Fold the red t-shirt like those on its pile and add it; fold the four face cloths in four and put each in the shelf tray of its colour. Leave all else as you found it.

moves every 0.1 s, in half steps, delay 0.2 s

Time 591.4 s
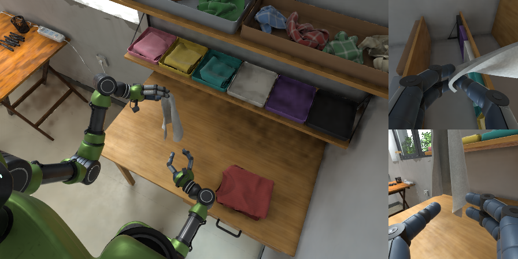C560 R488759365479500598598499521034t500474646i512525646m488525646e476743241 L477703406600505502495598521000t500507646i512494647m488496647e397734337

R470502494505506502500 L505496509502492499500
R470500494505508502500 L505496509502492499500
R475500497 L504498505500492500500
R480500497503504501500 L503498503500494500500
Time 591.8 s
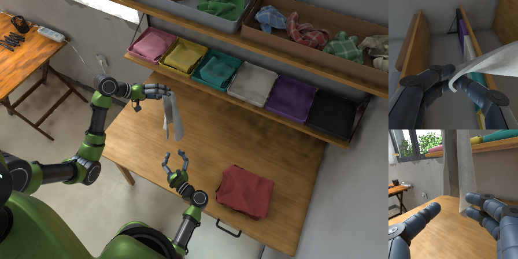C560 R483760365483497598599499517034t500474646i512525646m488525646e475742237 L478702408600505507494598521000t500507646i512494647m488496647e397734336

L503498501500496500500
L500498500
R499500498
hold
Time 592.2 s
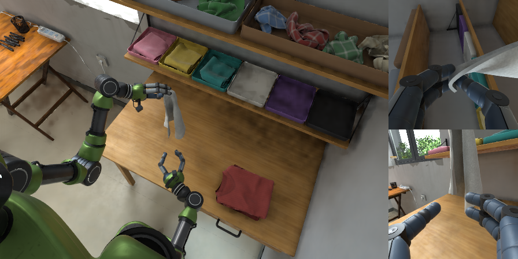C560 R480760365485496599599500515034t500474646i512525646m488525646e475742234 L478702409599505510493598521000t500507646i512494647m488496646e398734336

hold
hold
hold
hold
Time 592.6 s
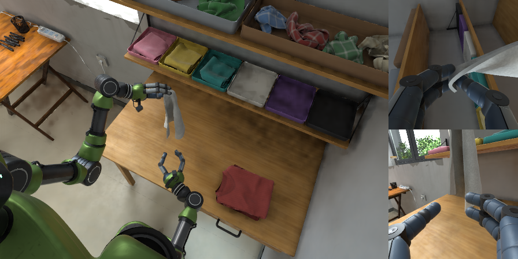C560 R480760365485496599599500515034t500474646i512525646m488525646e475742234 L478702409599505511493598520000t500507646i512494647m488496646e398734336

hold
hold
hold
hold
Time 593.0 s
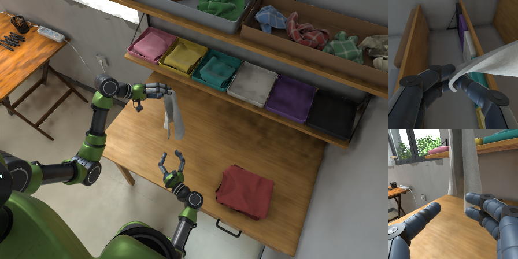C560 R480760365485496599599500515034t500474646i512525646m488525646e475742234 L478702409599505511493598520000t500507646i512494647m488496646e398734336

hold
hold
hold
hold
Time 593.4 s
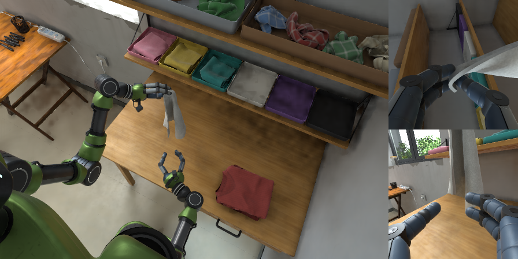C560 R480760365485496599599500515034t500474646i512525646m488525646e475742234 L478702409599505511493598520000t500507646i512494647m488496646e398734336

hold
hold
hold
hold
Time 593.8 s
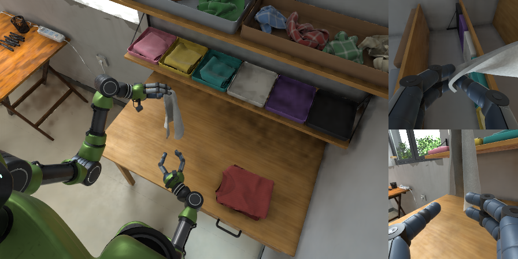C560 R480760365485496599599500515034t500474646i512525646m488525646e475742234 L478702409599505511493598520000t500507646i512494647m488496646e398734336

hold
hold
hold
hold
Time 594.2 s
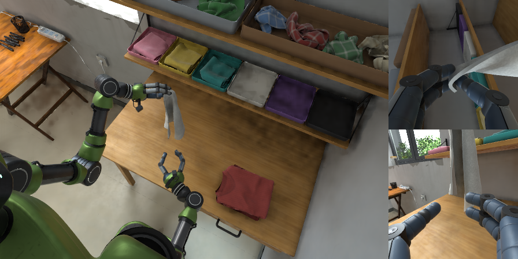C560 R480760365485496599599500515034t500474646i512525646m488525646e475742234 L478702409599505511493598520000t500507646i512494647m488496646e398734336

hold
hold
hold
hold
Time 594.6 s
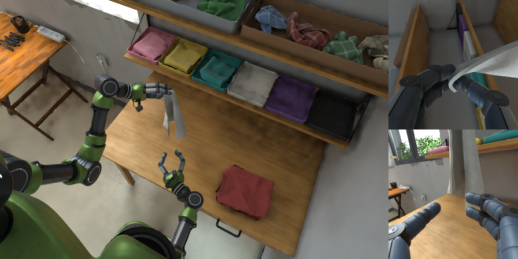C560 R480760365485496599599500515034t500474646i512525646m488525646e475742234 L478702409599505511493598520000t500507646i512494647m488496646e398734336

hold
hold
hold
hold
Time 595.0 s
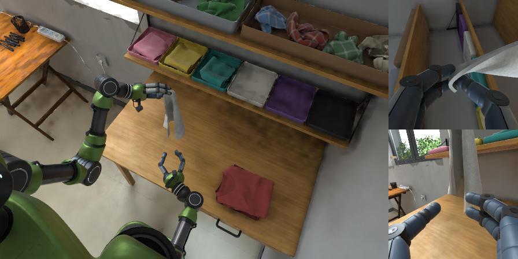C560 R480760365485496599599500515034t500474646i512525646m488525646e475742234 L478702409599505511493598520000t500507646i512494647m488496646e398734336

hold
hold
hold
hold
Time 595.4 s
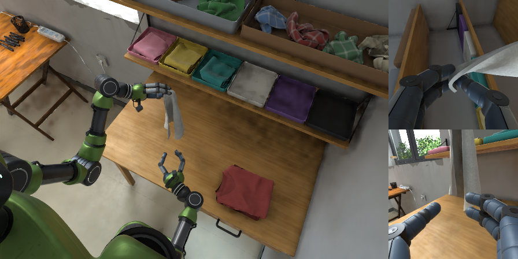C560 R480760365485496599599500515034t500474646i512525646m488525646e475742234 L478702409599505511493598520000t500507646i512494647m488496646e398734336

hold
hold
hold
hold
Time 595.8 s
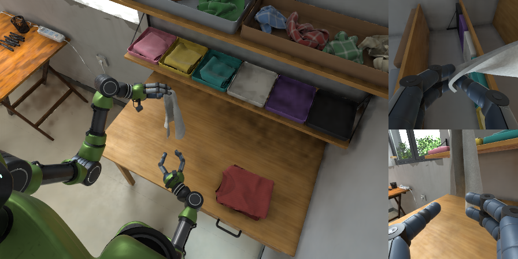C560 R480760365485496599599500515034t500474646i512525646m488525646e475742234 L478702409599505511493598520000t500507646i512494647m488496646e398734336

hold
hold
hold
hold
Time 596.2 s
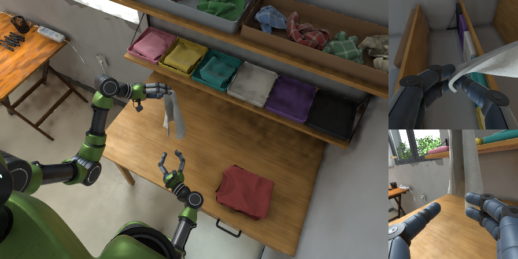C560 R480760365485496599599500515034t500474646i512525646m488525646e475742234 L478702409599505511493598520000t500507646i512494647m488496646e398734336

hold
hold
hold
hold
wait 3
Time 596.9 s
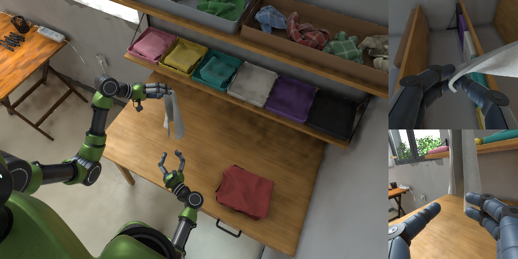C560 R480760365485496599599500515034t500474646i512525646m488525646e475742234 L478702409599505511493598520000t500507646i512494647m488496646e398734336

hold
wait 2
R494496502497504499500t500501499
R488494509497506499500t500505499i500498500m500498500
R482492520494510500500t500501500i500499500m500499500
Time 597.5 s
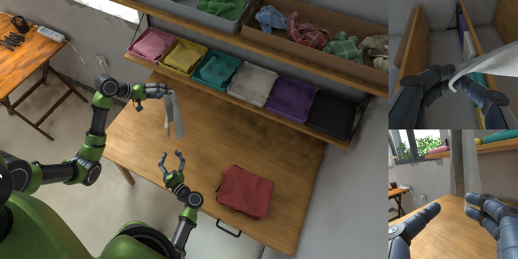C560 R480760365485496599599500515034t500474646i512525646m488525646e475742234 L478702409599505511493598520000t500507646i512494647m488496646e398734336

R479490528494512500500t500505499i500497500m500497500
R479490534491516499500t500498500i500500501m500500501
R482492537491516499500
R485494538489516500500m500501500
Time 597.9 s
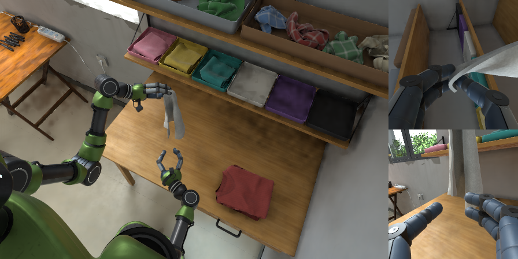C560 R478759368490499600600500510030t500477645i512524646m488523646e476742233 L478702409599505511493598520000t500507646i512494647m488496646e398734336

R487494539489516500500t500499501
R490496540489514500500
R492498542491512499500
R497500542494510500500
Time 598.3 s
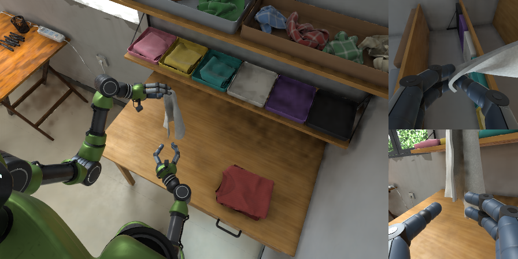C560 R475758375500505600600500500032t500475645i512524647m488524647e478742235 L478702409599505511493598520000t500507646i512494647m488496646e398734336

R499502541494508500500
R503504540494506500500
R504504537492506501500
R506504532494506500500
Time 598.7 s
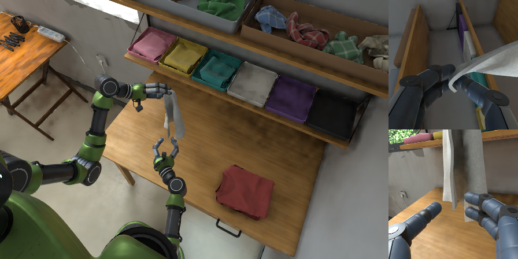C560 R475758382506509599600500494032t500475646i512524647m488524646e480743240 L478702409599505511493598520000t500507646i512494647m488496646e398734336

R507504523
R503502514
hold
hold
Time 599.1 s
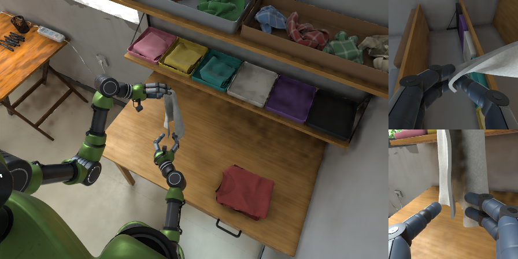C560 R476759388510513599600500490032t500475646i512524647m488524646e480743246 L478702409599505511493598520000t500507646i512494647m488496646e398734336

hold
R500500500t500505500i500495500m500496500
R501500504t500506500i500494500m500495500
R502502506t500506500i500494500
R500502506t500506500i500494500m500495500
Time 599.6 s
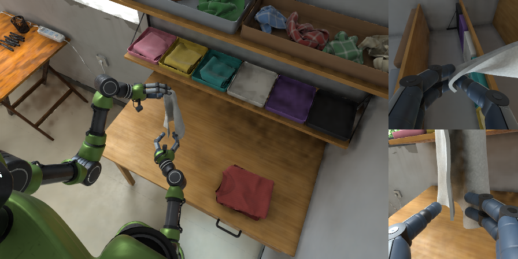C560 R476760389510513599600500490030t500476646i512523647m488523646e480743247 L478702409599505511493598520000t500507646i512494647m488496646e398734336

Rt500506500i500494500m500495500
Rt500506500i500494500m500495500
Rt500506500i500494500m500495500
Rt500506500i500494500m500495500
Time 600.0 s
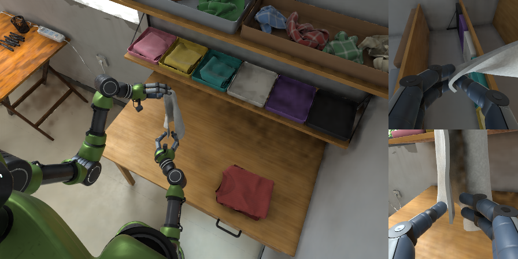C560 R476760391510513599600500490016t500484646i512516647m488517647e481743248 L478702409599505511493598520000t500507646i512494647m488496646e398734336

Rt500506499i500494499m500495500
Rt500506499i500494499m500495500
Rt500505500i500494500m500495500
Rt500505500i500494500m500495500
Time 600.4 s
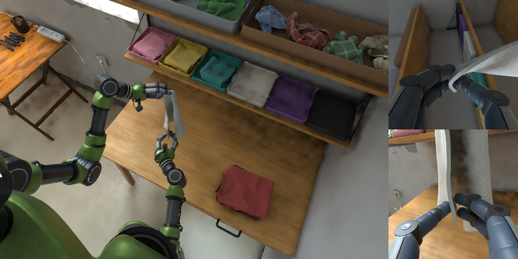C560 R476760391510513599600500490002t500491646i512509647m488511647e481743248 L478702409599505511493598520000t500507646i512494647m488496646e398734336

Rt500504499i500493499m500494499
Rt500501499i500493498m500493499
Ri500496498m500493499
Rt500504498i500496498m500495499
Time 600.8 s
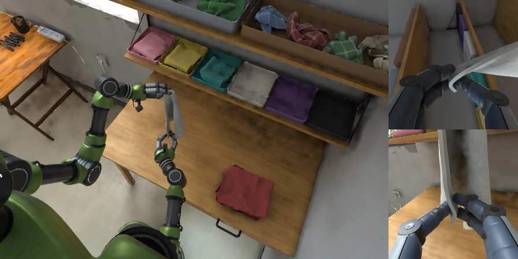C560 R476760391510513599600500490000t500492647i512507649m488508648e481743248 L478702409599505511493598520000t500507646i512494647m488496646e398734336

Rt500510496i500492496m500495497
Rt500516493i500488494m500491495
Rt500519491i500485493m500488494
Rm500487494
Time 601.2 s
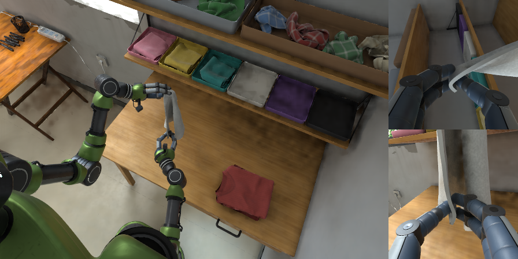C560 R476760391510513599600500490000t500491647i512506648m488506648e481743248 L478702409599505511493598520000t500507646i512494647m488496646e398734336

hold
hold
R503498492496500495500 L496500495498496501500
R507496484494502490500 L492504495496492501500
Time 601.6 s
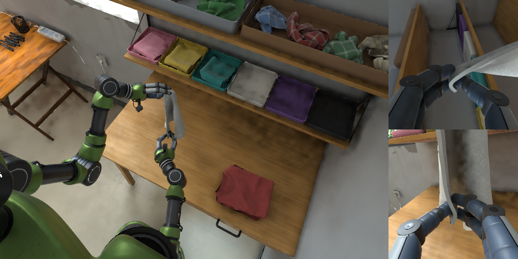C560 R476760391510513599600500490000t500493646i512505648m488506647e481743248 L478702409599505511493598520000t500507646i512494647m488496646e398734336

R512492476488502481500 L484508491494488502500
R516490468486502475500 L477512490493484505500
R520488462484502470500 L474516489491480505500
R521488460482502470500 L472518489491478505500
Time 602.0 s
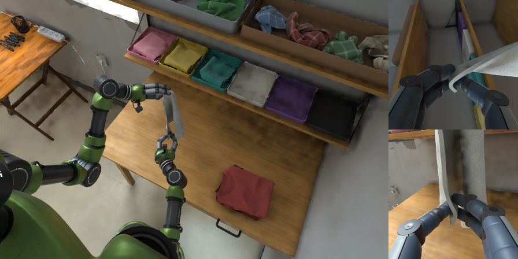C560 R477760389511516598599494490000t500493646i512505648m488506647e480743246 L477703409599506514491598518000t500507646i512494647m488496646e397735334

R523486461482502470500 L472520489491478505500
R523486461482504470500 L472520489491480505500
R526484462483504468500 L470520490491480505500
R525482460483504468500 L469522491491480504500
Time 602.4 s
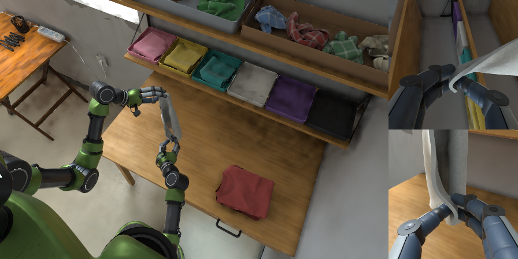C560 R481758383515523596597477490000t500493646i512505648m488506647e480743241 L472706408596510526486598512000t500507646i512494647m488496646e395737329

R525480460481502469500 L467526491491478504500
R525478460482502470500 L467528491491478505500
R526476462482502470500 L469528491491478505500
R524474463484504470500 L470530488491480505500
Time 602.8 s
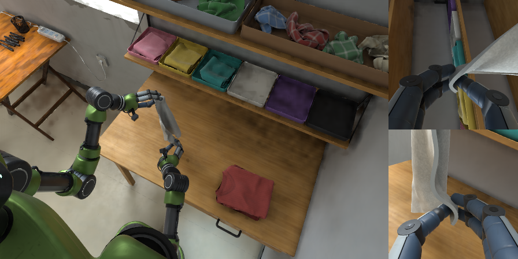C560 R485756376522529593590458492000t500493646i512505648m488506647e479742237 L467711407592514536483598505000t500507646i512494647m488496646e393739323

R523472465484504470500 L471532486491480505500
R522470468484504470500 L473534485491480505500
R521468471481502469500 L472536483491478505500
R519466471481502469500 L474538482490478506500
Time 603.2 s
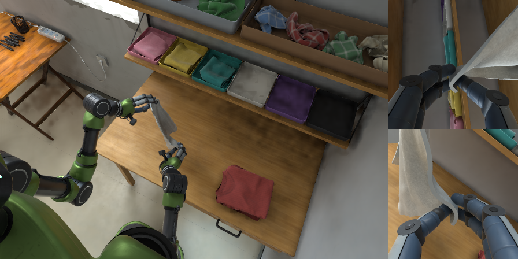C560 R490752370529534590581442496000t500493646i512505648m488506647e479742235 L462716405586519546480598497000t500507646i512494647m488496646e390741317

R517466472481502469500 L475540480490478506500
R515466473482504470500 L477538479491480505500
R514468475484504470500 L481538477491480505500
R513470473484504470500 L484536476491480505500
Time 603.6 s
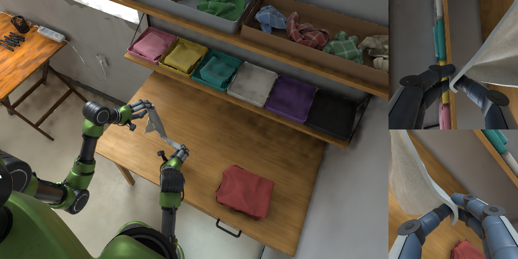C560 R493747365536537586569428502000t500493646i512505648m488506647e480742236 L457723403579525556477597489000t500507646i512494646m488496646e388742310

R510472475484502470500 L486534475491478505500
R510472475482504470500 L488534475491478505500
R507474478482504470500 L488534475491478504500
R507476478482504470500 L486534475491480504500
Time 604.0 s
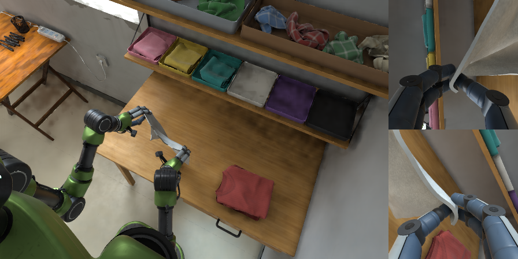C560 R496742361544538581556417508000t500493646i512505648m488506647e481742239 L454729400571531563476595481000t500507646i512494646m488496646e385743304

R505480481485502473500 L488528479493484503500
R503482486488502479500 L489520483495488504500
R503488490 L494510490497492503500
R500494496
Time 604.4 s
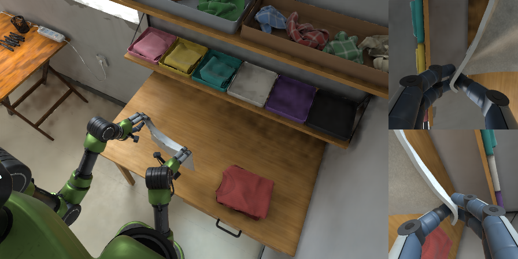C560 R497738357552538577541410516000t500493646i512505648m488506647e481743242 L452735396562536570476593473000t500507646i512495646m488496646e382743298

hold
hold
hold
hold
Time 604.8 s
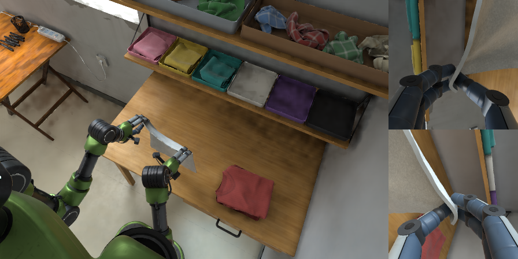C560 R498736356554537575537409519000t500493646i512505648m488506647e481743243 L451737395559538571476593471000t500507646i512495646m488496646e381743298

hold
hold
hold
hold
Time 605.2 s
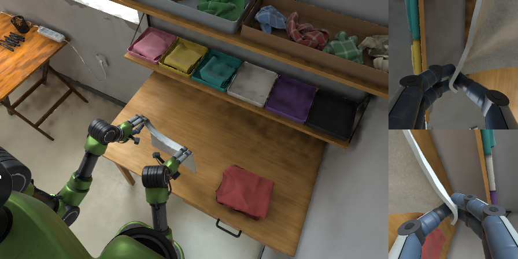C560 R498736356554537575537409519000t500493646i512505648m488506647e481743243 L451737395559538571476593471000t500507646i512495646m488496646e381743298

hold
hold
hold
hold
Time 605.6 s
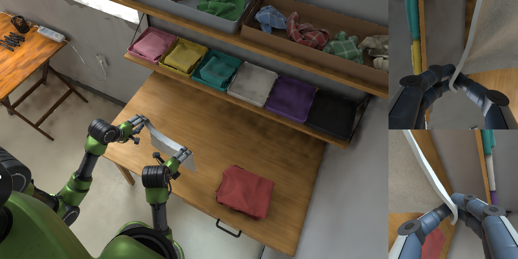C560 R498736356554538575537409519000t500493646i512505648m488506647e481743243 L451737395559538571476593471000t500507646i512495646m488496646e382743298

hold
hold
hold
hold
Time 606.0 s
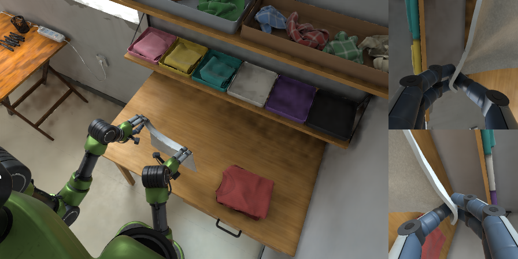C560 R498736356554537575537409519000t500493646i512505648m488506647e481743243 L451737395559538571476593471000t500507646i512495646m488496646e382743298

hold
hold
hold
hold
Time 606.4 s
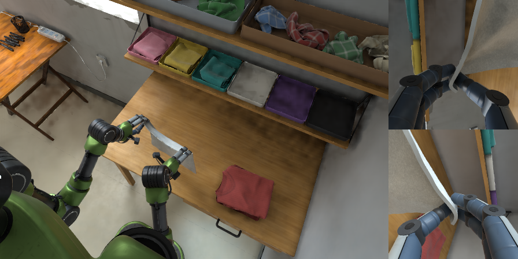C560 R498736356554537575537409519000t500493646i512505648m488506647e481743243 L451737395559538571476593471000t500507646i512495646m488496646e382743298

hold
hold
hold
hold
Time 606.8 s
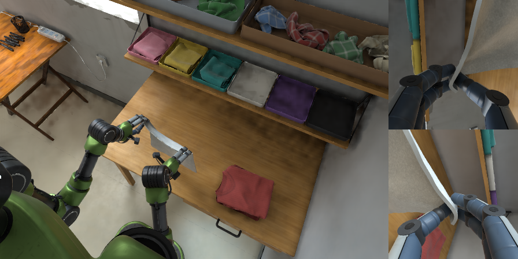C560 R498736356554537575537409519000t500493646i512505648m488506647e481743243 L451737395559538571476593471000t500507646i512495646m488496646e382743298

hold
hold
hold
hold
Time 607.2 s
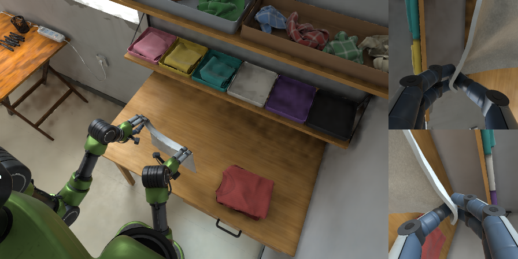C560 R498736356554537575537409519000t500493646i512505648m488506647e481743243 L451737395559538571476593471000t500507646i512495646m488496646e382743298

hold
hold
hold
hold
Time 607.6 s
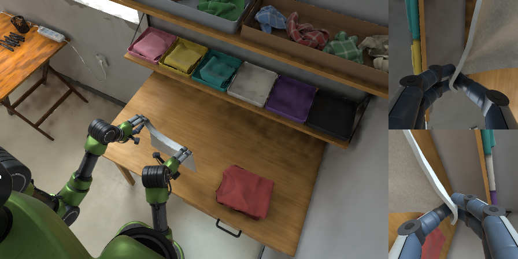C560 R498736356554538575537409519000t500493646i512505648m488506647e481743243 L451737395559538571476593471000t500507646i512495646m488496646e382743298

hold
hold
R502508499 L502508499
R503518503498498501500 L503516503498500501500
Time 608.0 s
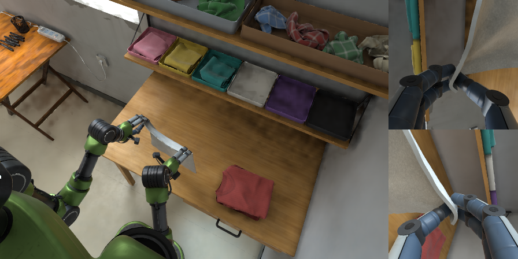C560 R498736356554537575537409519000t500493646i512505648m488506647e481743243 L451737395559538571476593471000t500507646i512495646m488496646e382743298

R507534508 L507530508496500501500
R509542512497498503500 L511540513495500504500
R512548515495498504500 L515546518495500504500
R515548516495498504500 L518546519495500504500
